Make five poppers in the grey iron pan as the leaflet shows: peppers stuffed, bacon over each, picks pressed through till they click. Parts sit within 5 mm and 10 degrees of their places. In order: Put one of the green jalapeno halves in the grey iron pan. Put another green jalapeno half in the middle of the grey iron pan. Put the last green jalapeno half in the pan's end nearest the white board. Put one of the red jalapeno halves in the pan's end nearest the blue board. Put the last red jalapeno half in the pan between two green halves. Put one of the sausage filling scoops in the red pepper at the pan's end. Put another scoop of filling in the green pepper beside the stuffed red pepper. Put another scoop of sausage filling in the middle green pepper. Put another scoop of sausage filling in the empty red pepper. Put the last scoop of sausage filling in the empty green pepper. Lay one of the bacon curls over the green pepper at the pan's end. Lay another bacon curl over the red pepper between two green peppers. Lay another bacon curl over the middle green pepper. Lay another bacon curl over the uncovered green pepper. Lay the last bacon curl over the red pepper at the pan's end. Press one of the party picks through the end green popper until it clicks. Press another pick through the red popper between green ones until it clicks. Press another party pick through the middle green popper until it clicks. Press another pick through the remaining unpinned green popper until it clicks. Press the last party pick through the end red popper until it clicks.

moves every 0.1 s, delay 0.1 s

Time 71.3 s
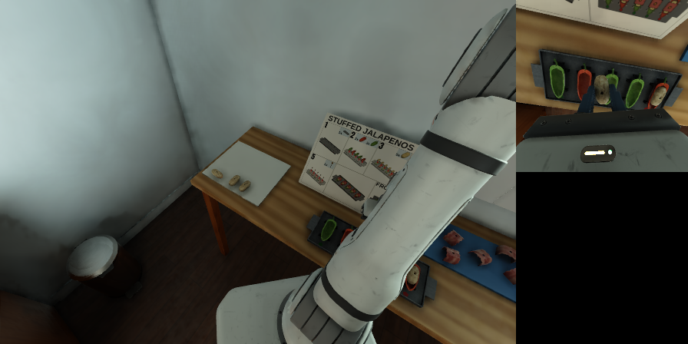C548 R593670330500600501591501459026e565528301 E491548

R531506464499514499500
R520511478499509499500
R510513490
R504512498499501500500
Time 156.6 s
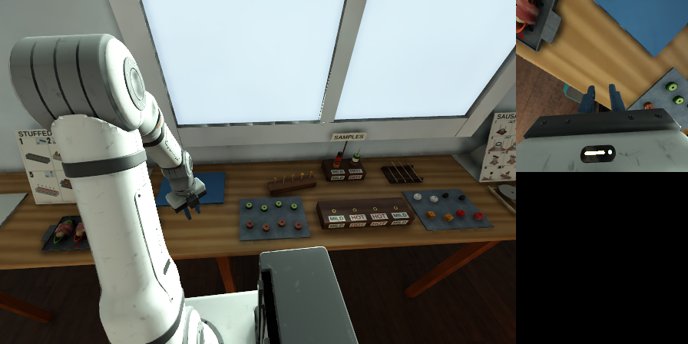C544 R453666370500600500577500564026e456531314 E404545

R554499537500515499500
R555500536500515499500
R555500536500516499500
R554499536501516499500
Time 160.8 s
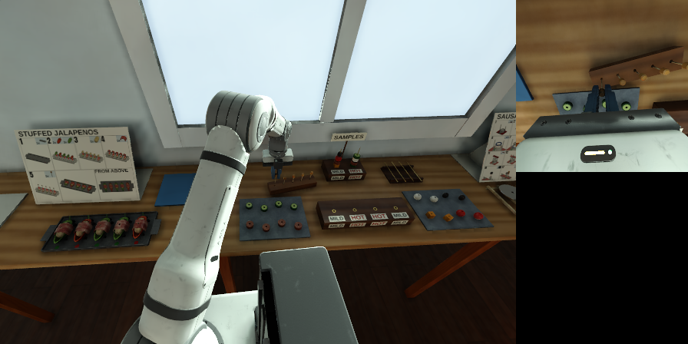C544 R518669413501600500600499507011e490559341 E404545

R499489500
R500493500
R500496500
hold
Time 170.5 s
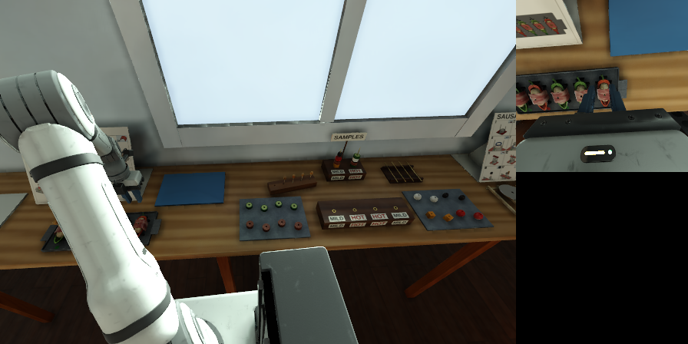C544 R395666380500600500600500507026e431543323 E404545

R564500516
R564499516
R565498517
R566498518
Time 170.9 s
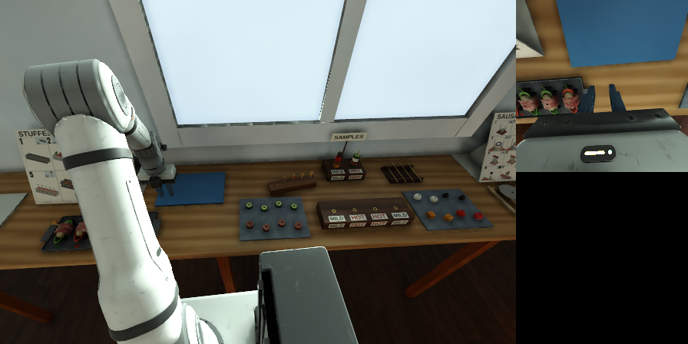C544 R422666387500600500600500507026e444541326 E404545

R566498518
R566499519
R565499519
R565499519
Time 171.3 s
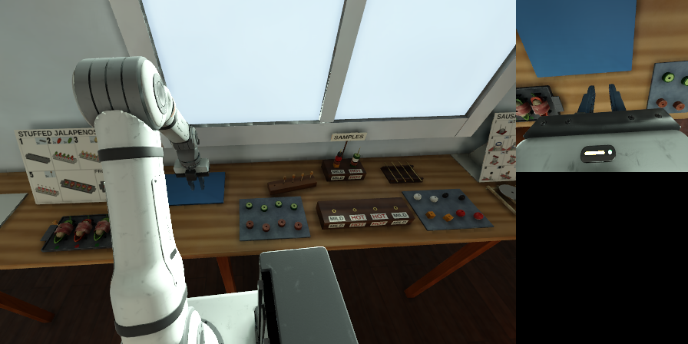C544 R450665395500600500600500507026e458542329 E404545

R565498518
R566497519
R566498518
R566500518
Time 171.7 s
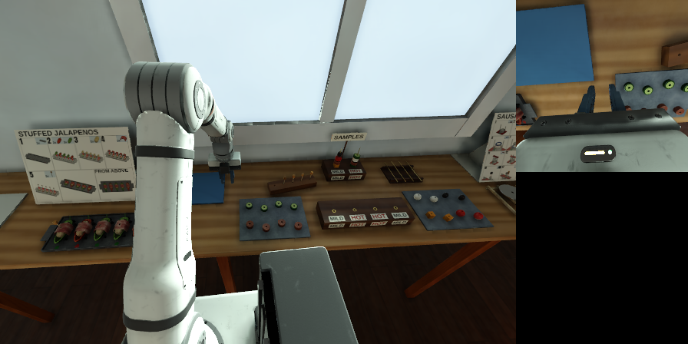C544 R477664403500600500600500507026e471546333 E404545

R566500517
R566499517
R564499517
R560500516
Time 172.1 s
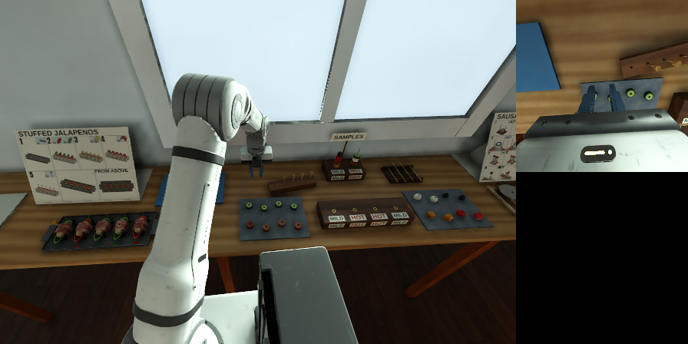C544 R508664411500600500600500507026e485553338 E404545

R552501515
R542502513
R527506508
R513510503
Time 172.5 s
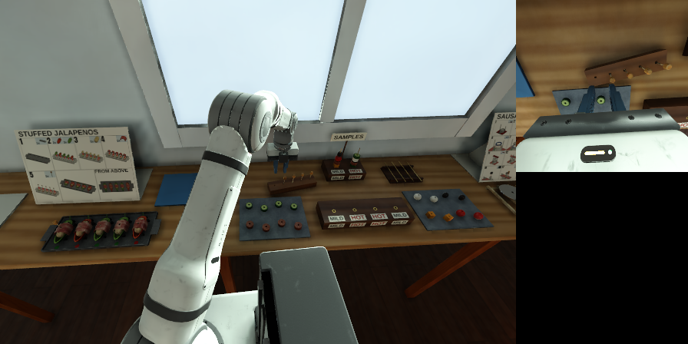C544 R525665416500600500600500507026e494561341 E404545

R504510501
R501507501
hold
hold
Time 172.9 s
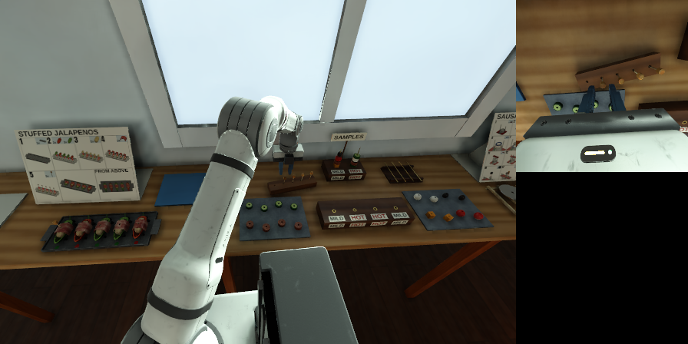C544 R528669416501600500600499507026e495563342 E404545

hold
hold
R500504499
R501509499
R501515499
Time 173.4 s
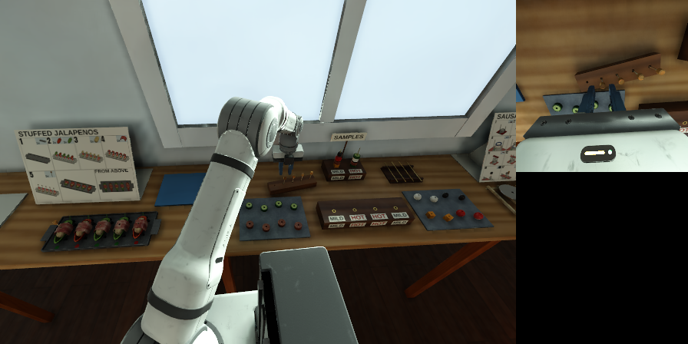C544 R528670416501600500600499507026e496564342 E404545

R501517499
R500515499
R500510500
R500506500
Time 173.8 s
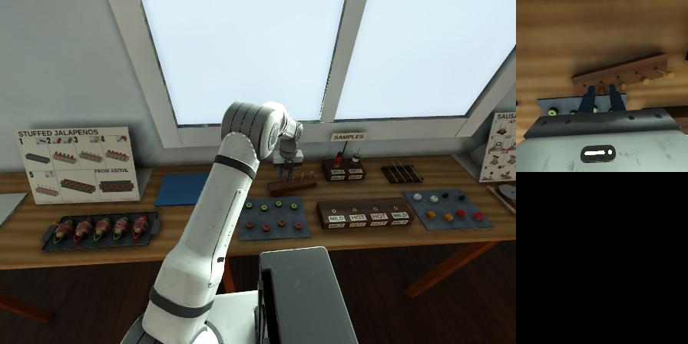C544 R528676416501600500600499507026e496567344 E404545

R500504500
R500502499
hold
hold
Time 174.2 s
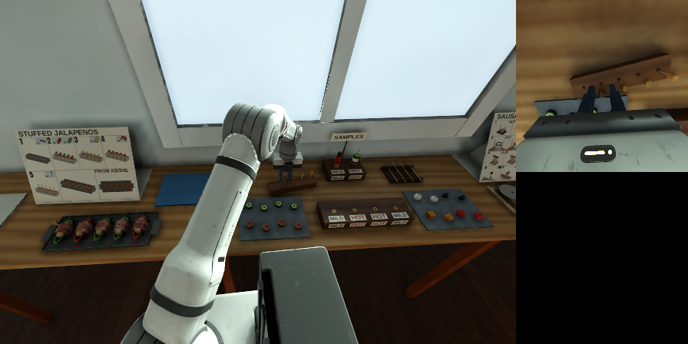C544 R528678416501600500600499507026e497567344 E404545

R500500500500500500474
hold
hold
hold
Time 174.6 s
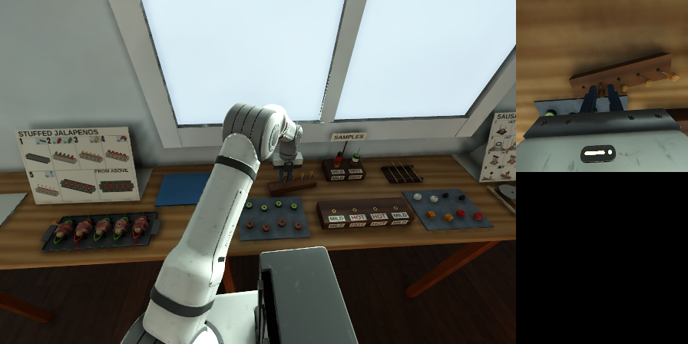C544 R528678416501600500600499507012e497567344 E404545

hold
hold
hold
hold
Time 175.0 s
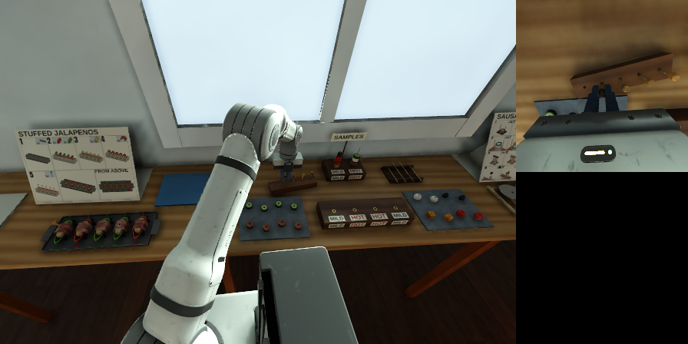C544 R528678416501600500600499507011e497567344 E404545

hold
R499494500
R499487500
R499482500
R499481500
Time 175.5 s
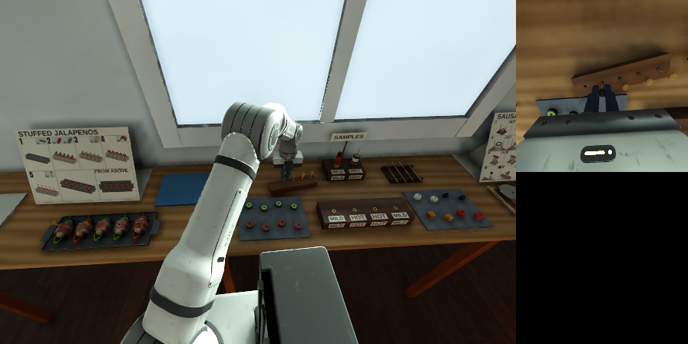C544 R528674416501600500600499507011e496565343 E404545

R499481500
R499484500
R500489500
R500494500
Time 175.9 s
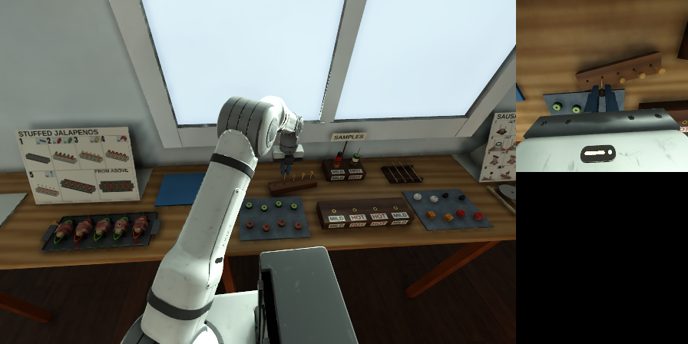C544 R528667416501600500600499507011e495562341 E404545

R500497500
hold
hold
hold
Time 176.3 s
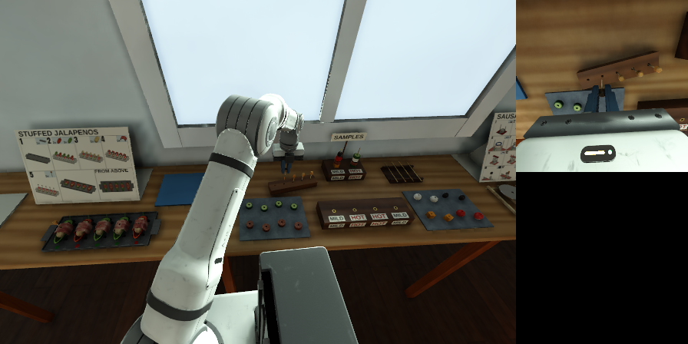C544 R528666416501600500600499507011e495562341 E404545

R496497499
R488494497
R472494492
R456497488
R444499484
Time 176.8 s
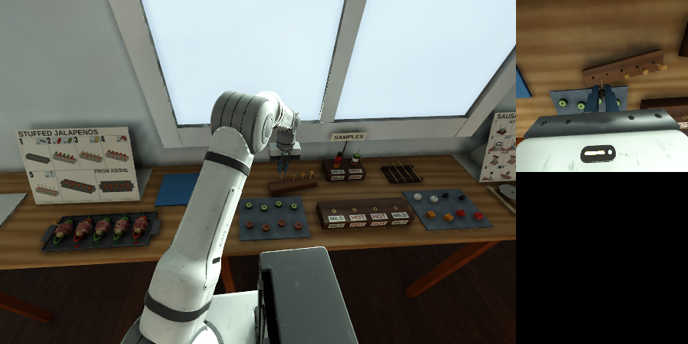C544 R520664413501600500600499507011e489556339 E404545

R438499482
R436500481
R435501481
R434502481
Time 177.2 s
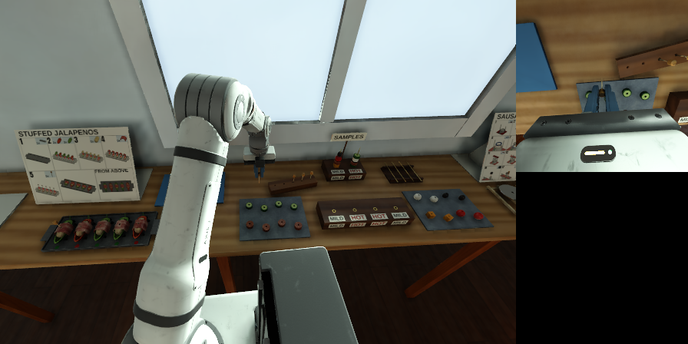C544 R491664405501600501600499507011e476547334 E404545

R433502482
R434501482
R435499482
R435498481
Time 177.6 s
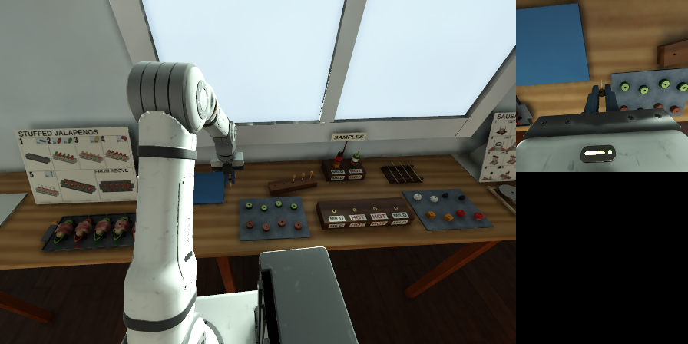C544 R467665398501600500600499507011e462542330 E404545

R435498480
R435498480
R436498480
R436499481
